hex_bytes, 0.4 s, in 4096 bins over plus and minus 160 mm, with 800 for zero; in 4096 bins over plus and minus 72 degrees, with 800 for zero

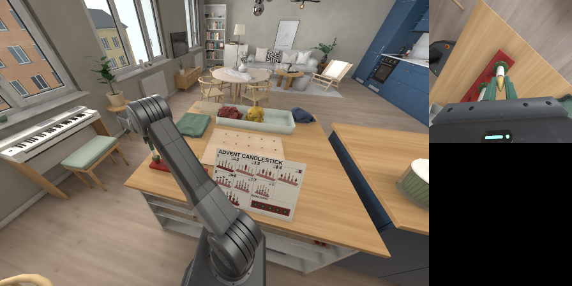R -383 584 653, 1 100 -1, -48 1 88, 18. Base. Head 15 40. Camera 755, 0 64 76, 100 0 0

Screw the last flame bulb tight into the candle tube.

8027FD8047F3801D30DD9800800800800800
